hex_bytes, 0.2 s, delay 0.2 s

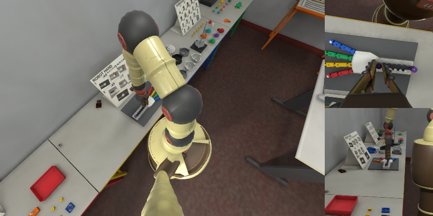R -141 900 434, 0 100 -1, -44 -1 -90, 19. Camera 971, 0 91 41, 100 0 0

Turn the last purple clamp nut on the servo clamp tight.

802803805800800800BE3
